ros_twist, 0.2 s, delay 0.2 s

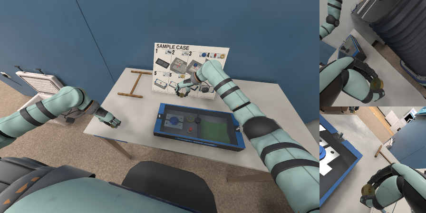R 550 11 943, 1 0 -100, 5 100 0, 23, tips 14 20 105, 18 57 106, 3 56 105. L 286 318 923, 0 0 -100, -2 100 0, 24, tips 13 -21 104, 18 -57 105, 3 -58 105. Base. Head 14 49. Camera 112 22 1401, 57 16 -80, 25 -97 -2

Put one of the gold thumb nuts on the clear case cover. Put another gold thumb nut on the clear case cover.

right_twist: {linear: {x: -0.066, y: -0.188, z: 0.008}, angular: {x: 0.00, y: 0.00, z: 0.61}}
right_gripper: {position: 0.008}
right_thumb: {thumb_x: 0.000, thumb_y: 0.000, thumb_z: 0.000}
right_index: {index_x: 0.000, index_y: 0.000, index_z: 0.000}
right_middle: {middle_x: 0.000, middle_y: 0.000, middle_z: 0.000}
left_twist: {linear: {x: 0.034, y: -0.054, z: 0.028}, angular: {x: -0.03, y: 0.00, z: 0.55}}
left_gripper: {position: 0.009}
left_thumb: {thumb_x: 0.000, thumb_y: 0.000, thumb_z: 0.000}
left_index: {index_x: 0.000, index_y: 0.000, index_z: 0.000}
left_middle: {middle_x: 0.000, middle_y: 0.000, middle_z: 0.000}
cmd_vel: {linear: {x: 0.000, y: 0.000}, angular: {z: 0.00}}
head: {pan: 0.00, tilt: 0.00}
